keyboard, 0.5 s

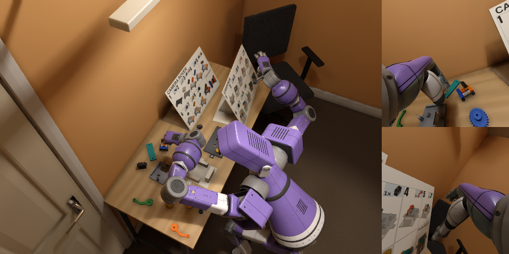R 365 1256 1330, -7 77 64, -8 -64 76, 96, tips 15 -12 123, 21 106 124, 4 106 125, -13 107 122. L -132 1347 869, -25 93 26, 92 31 -23, 0, tips 22 -44 81, 18 -47 124, 6 -44 74, -10 -41 66. Base. Camera 1495, -1 82 58, 100 2 0

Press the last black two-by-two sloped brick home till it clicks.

L> d22 r23 s27 i7 e5 j8
